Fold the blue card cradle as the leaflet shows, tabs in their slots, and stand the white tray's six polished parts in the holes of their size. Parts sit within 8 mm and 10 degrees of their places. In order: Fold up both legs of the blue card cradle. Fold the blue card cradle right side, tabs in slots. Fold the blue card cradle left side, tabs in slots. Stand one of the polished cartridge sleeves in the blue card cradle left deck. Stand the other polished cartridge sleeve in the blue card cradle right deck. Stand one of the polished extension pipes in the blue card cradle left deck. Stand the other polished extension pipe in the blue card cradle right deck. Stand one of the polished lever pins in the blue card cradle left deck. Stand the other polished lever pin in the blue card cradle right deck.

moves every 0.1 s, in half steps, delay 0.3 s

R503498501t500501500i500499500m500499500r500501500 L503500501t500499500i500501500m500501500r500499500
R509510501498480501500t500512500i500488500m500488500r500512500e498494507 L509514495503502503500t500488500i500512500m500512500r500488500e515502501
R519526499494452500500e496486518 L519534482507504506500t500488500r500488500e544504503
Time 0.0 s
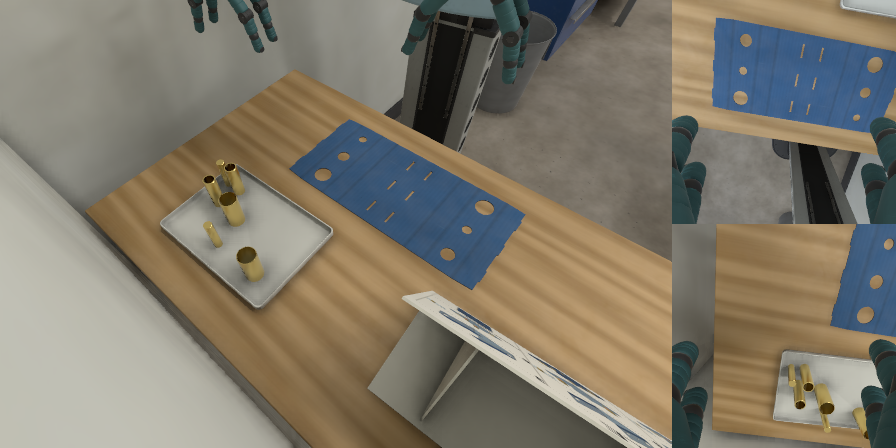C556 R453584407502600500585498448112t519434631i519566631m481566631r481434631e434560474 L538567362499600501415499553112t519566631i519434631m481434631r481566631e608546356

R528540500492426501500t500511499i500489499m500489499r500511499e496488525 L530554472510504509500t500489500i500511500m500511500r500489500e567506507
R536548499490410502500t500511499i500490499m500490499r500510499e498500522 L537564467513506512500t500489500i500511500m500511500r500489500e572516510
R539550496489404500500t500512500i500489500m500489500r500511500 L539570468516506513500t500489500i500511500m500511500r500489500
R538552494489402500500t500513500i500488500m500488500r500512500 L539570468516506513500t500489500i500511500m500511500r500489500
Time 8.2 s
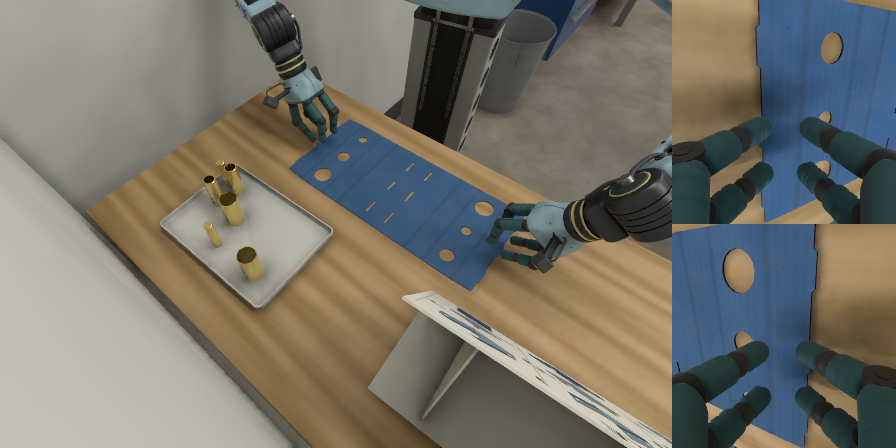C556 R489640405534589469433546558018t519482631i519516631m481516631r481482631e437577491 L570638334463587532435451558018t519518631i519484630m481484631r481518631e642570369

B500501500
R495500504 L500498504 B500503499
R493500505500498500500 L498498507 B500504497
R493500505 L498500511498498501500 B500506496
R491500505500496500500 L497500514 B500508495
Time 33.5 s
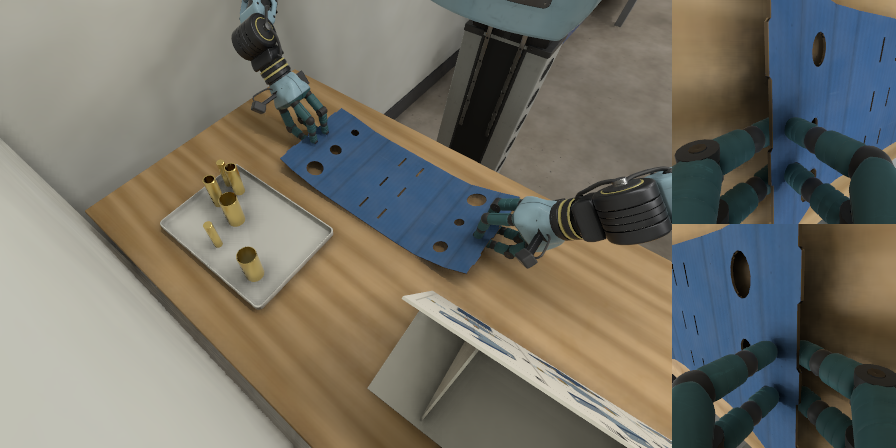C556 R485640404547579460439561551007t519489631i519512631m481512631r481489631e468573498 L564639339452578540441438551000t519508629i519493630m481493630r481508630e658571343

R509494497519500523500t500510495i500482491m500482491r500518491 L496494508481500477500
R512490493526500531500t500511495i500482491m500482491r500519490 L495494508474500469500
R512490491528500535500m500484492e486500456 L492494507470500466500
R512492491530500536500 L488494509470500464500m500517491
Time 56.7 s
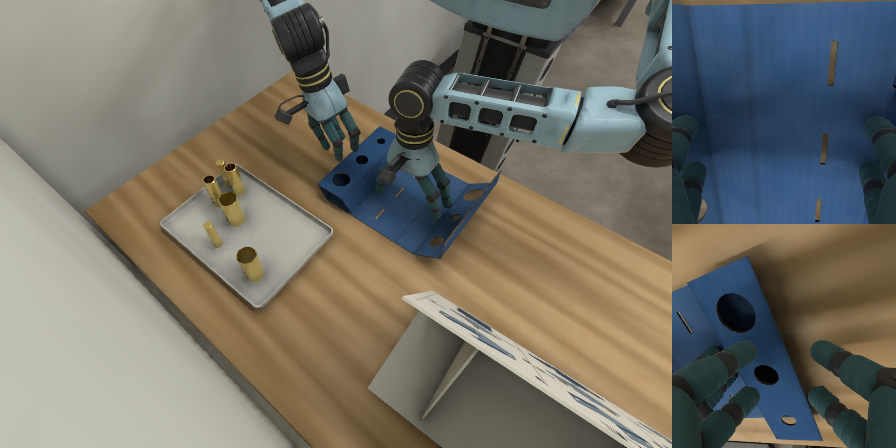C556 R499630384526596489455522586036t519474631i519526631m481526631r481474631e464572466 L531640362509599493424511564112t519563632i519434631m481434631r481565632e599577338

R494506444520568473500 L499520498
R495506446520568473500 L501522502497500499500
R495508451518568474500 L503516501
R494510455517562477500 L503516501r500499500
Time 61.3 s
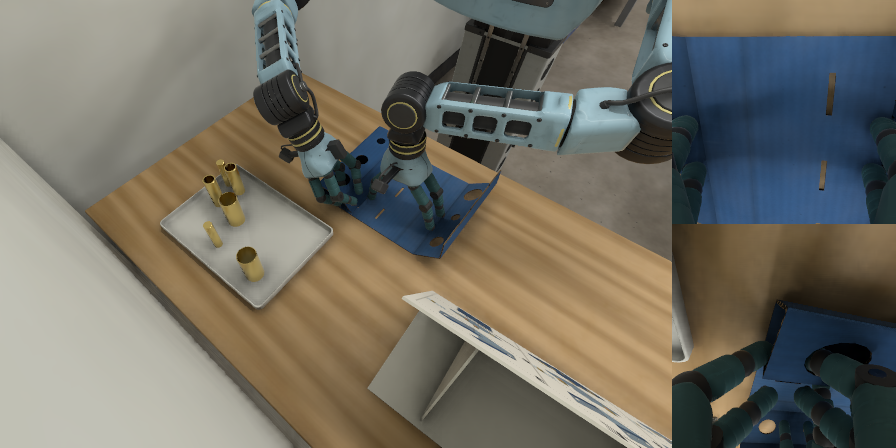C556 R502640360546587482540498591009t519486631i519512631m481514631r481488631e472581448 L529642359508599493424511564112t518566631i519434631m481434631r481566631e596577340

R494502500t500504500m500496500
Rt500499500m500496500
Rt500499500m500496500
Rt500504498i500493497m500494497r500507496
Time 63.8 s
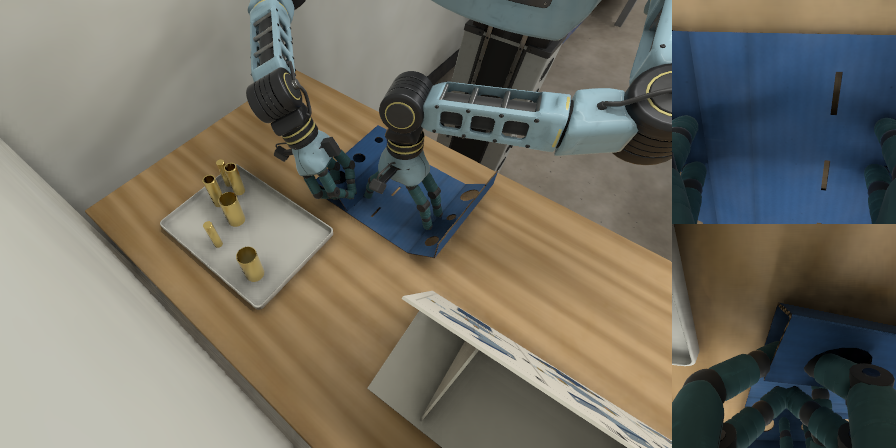C556 R500640361547586482540498591000t519497629i519508630m481506630r481497630e471581449 L528642359507600493424510564112t519568630i519434631m481434631r481568630e596577340

R493480505 L512530498t501493503
R490498508t500523484 L515528494
R489502506 L516530492
R491500505t500519488i500468477m500467475r500534473 L518530491
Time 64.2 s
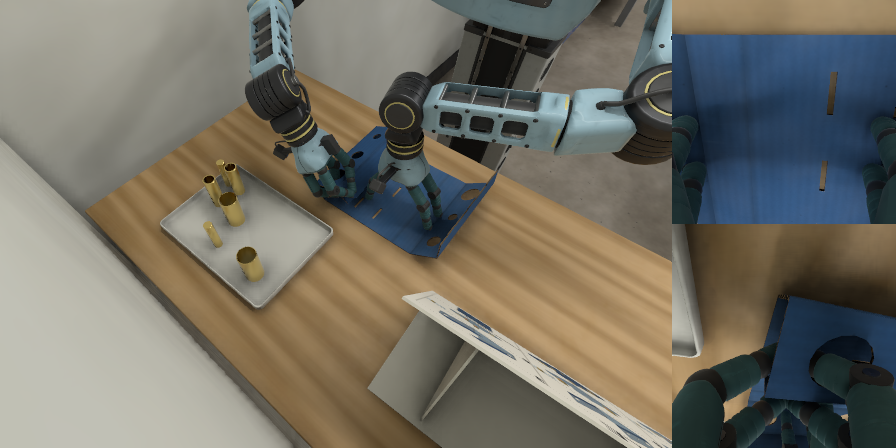C556 R500637361547586481541499591000t519498628i519507630m481506630r481497630e471580449 L528642359508599493424511564112t519566631i519434631m481434631r481567631e596577340

R493498505t500518489m500467476 Lt500492503r500486505
Rt500521486i500465473m500464471r500537469 L516528492
Rt500523483i500462469m500461467r500539464 Lt500490504r500483506
L515528494t499489504
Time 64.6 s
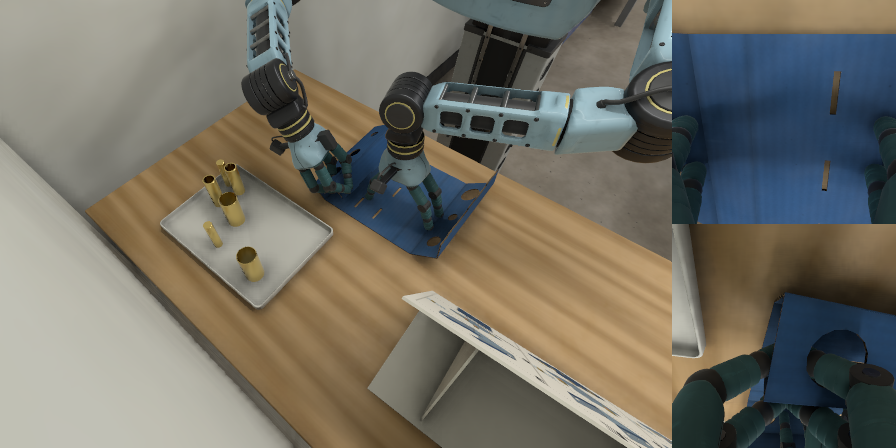C556 R498637362546587481541498591000t519498628i519507630m481506630r481497630e470580450 L528643359508599492424511564112t519569630i519434631m481434631r481569630e596577340

Lt499488504r500481506
Rt500523484 Lt499487504
Lt499486504r500480506
Lt499485505r500479506
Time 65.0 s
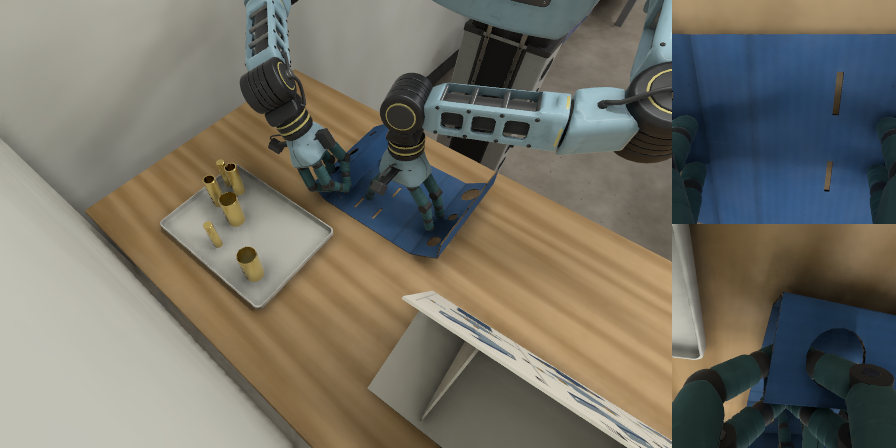C556 R497637363546587481541498591000t519498628i519507630m481506630r481497630e470580450 L528643358508599492424511564112t519570630i519434631m481434631r481570630e596577339

Lr500478507
R494494502499500498500t500512493i500478487m500478486r500523485 L513526495491500486500t499484505r500478507
R482484509497498492500t499500500i500501500m500501500r500501500 L506522500491500488500r500477507
R468474518493502486500t500498500i500502500m500502500r500498500 L503520503495500491500t499483506
R460468525490508480500t500496500i500503500m500504500r500496500 L503518503495498493500r500477507
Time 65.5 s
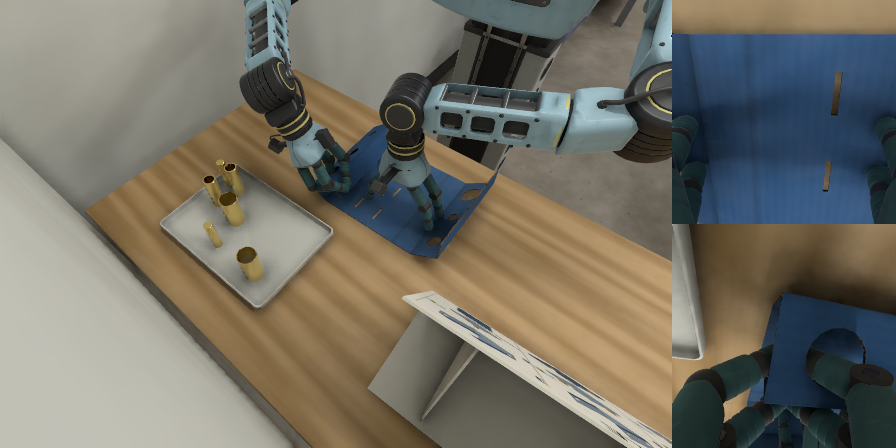C556 R497637363546587481541498591000t519498628i519507630m481506630r481497630e470580450 L528643359508599493424511564112t519569629i519434631m481434631r481569629e596577339

R454470532490514478500t500489501i500508499m500509500r500487499 L506516500496498495500
R447474537490518478500t500486502i500510499m500513500r500487500 L509516497496500495500t499488504
R444480540489520481500t500486502i500509499m500514501r500489500 L511514496496500495500t499490503r500483504
R442486545492520484500t500490502i500506499m500512501 Lt499492502r500485503
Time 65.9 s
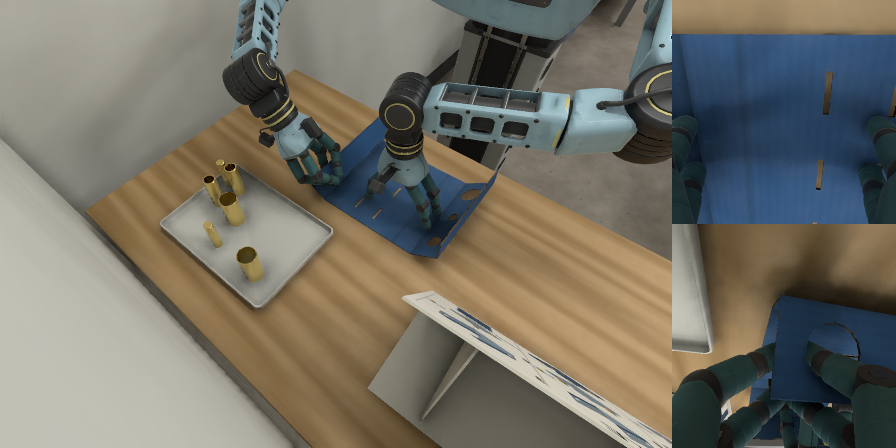C556 R492632366553582476543498590004t518495628i519515631m481509630r481493631e468580455 L527642359506600495423508564112t519563632i519434631m481434631r481563632e596577340

R442490551494518489500t500497501m500509501 Lt499494502r500487503
R442490556496520495500i500498500 Lt499496501r500489503
R453494558489506506500i500495500m500498500 Lt499498501r500491502
R473500555477480519500i500495501m500495500 Lt499499500r500492502
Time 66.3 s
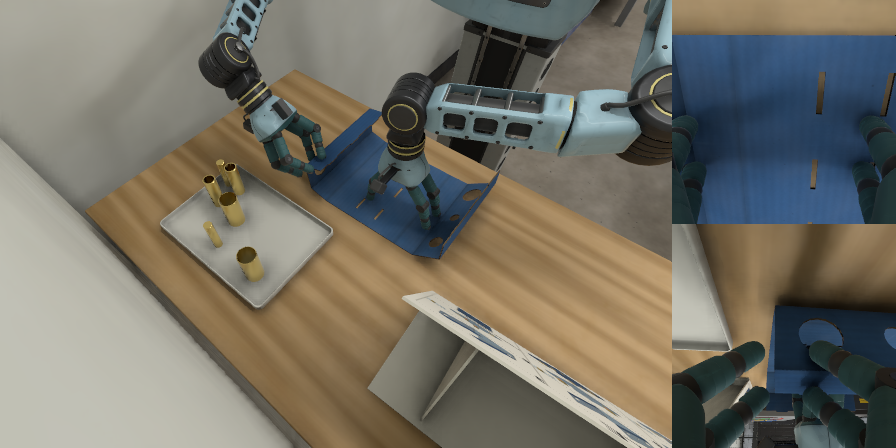C556 R482629372558574465553498585030t518479631i519525631m481523631r481481631e466580466 L527642360505600495423507564110t519559633i519434631m481434631r481560633e597578339

R493508551466456530500 Lt499500500r500493502
R504512545460442536500m500496500 Lt499501500r500494502
R510512543457436539500i500499500m500498500 Lt499501500r500494502
R513512542457434539500 Lt499502499r500495502
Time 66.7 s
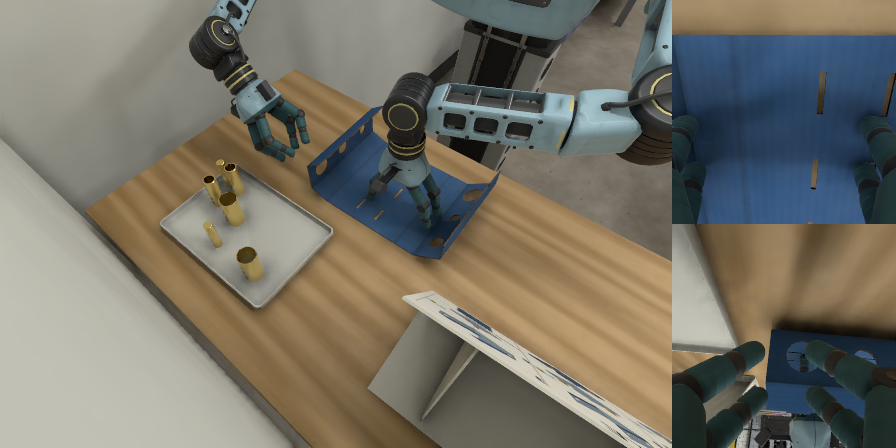C556 R475628382555573459552509585025t518480631i519522631m481523631r481480631e465578478 L527642359505600495423507564111t519561633i519434631m481434631r481561633e597578339

R519514540457432539500 Lt499502499r500495502
R523516540457432539500 Lt499503499r500496501
R527516539455432540500 L504514500t499503499r500496501
R534516539455434540500 Lt499504499r500497501
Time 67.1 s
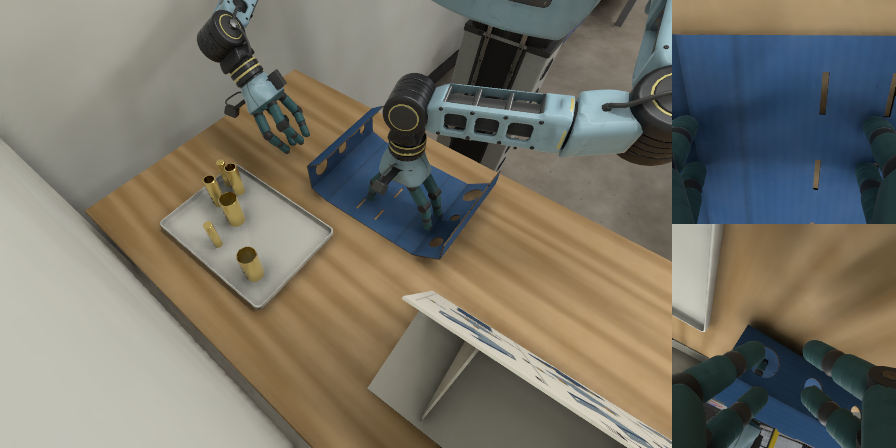C556 R476630390553575460513539591024t518480631i519521631m481520631r481480631e466577485 L528643359505600495423507564112t518562633i519434631m481434631r481562633e597578339

R535516538457434539500 Lt499504498
R535514536459436539500 Lr500497501
R527512528467448531500 Lt499505498r500498501
R517508517
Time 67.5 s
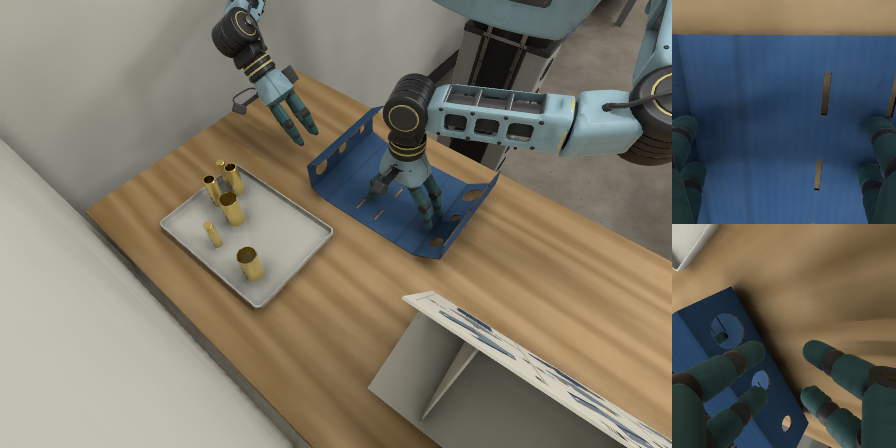C556 R481633397550577460467559574024t518480631i519521631m481520631r481480631e467577492 L528643359506600495423508563112t518563632i519434631m481434631r481563632e597578339

Lt500505498r500498501
R501500504498496501500 Lt500506498r500498501
Lr500499501
hold
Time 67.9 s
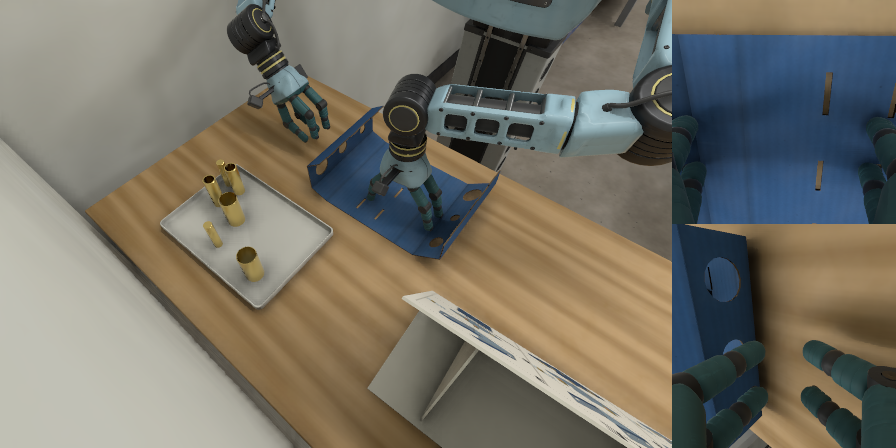C556 R486635401548578460440563550024t518480631i519521631m481520631r481480631e468575497 L528643359506600495423508563112t518564632i519434631m481434631r481564632e597578339

R500500500 Lt500506498
hold
Lt500506497
R502500499 Lr500498501
R503500501
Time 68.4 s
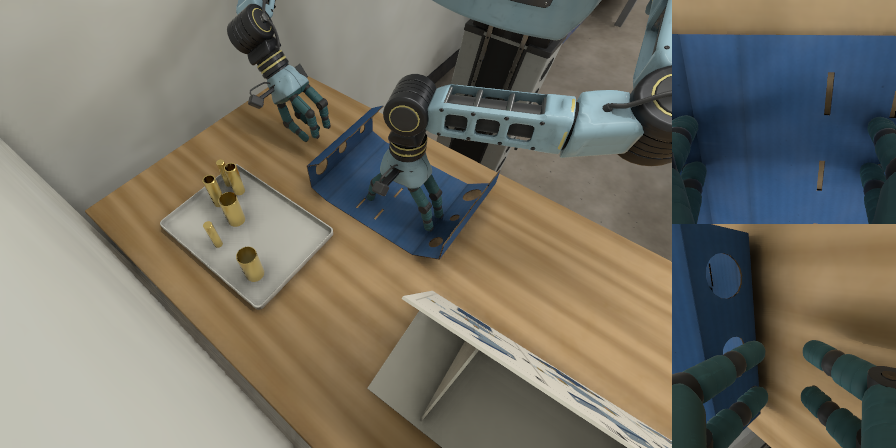C556 R486635402549578460440563549024t518480631i519521631m481520631r481480631e468575497 L528643359506600495423508564112t518565632i519434631m481434631r481565632e597578339

hold
R503500501 L501512504496500495500
hold
Lt500505498r500497500
